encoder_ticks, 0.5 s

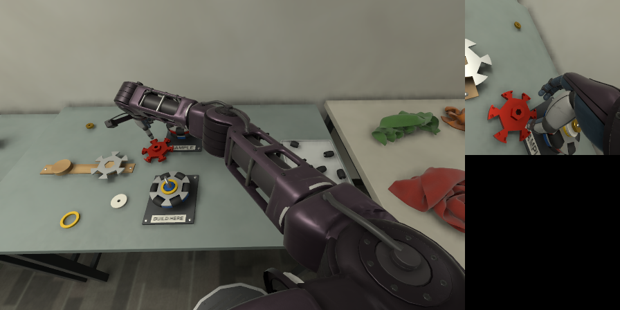R joints 76 8 -74 46 45 -67 40, 687 -48 111, -6 -10 -99, 100 -1 -6, 46, tips 13 10 105, 20 68 105, 5 69 105, -8 34 56, -18 33 50. Torso joints 638. Base. Head -31 50. Camera 118 -41 574, 55 -33 -77, -51 -86 0
2915,2135,1205,2574,2558,1287,2508,46,13,10,105,20,68,105,5,69,105,-8,34,56,-18,33,50,638,0,0,2048,1698,2618

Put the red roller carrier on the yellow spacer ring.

2921,2138,1210,2580,2559,1276,2506,46,13,10,105,20,68,105,5,69,105,-8,34,56,-18,33,49,582,0,0,2048,1698,2618
